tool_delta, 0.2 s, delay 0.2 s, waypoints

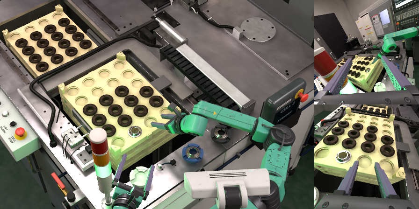R 11 1555 1148, -57 61 55, 70 0 72, 43. L -55 1314 804, 21 12 97, 92 31 -24, 80. Camera 1686, 0 79 62, 100 0 0

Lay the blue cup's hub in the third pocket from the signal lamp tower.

R480505486500500500520 L499499501
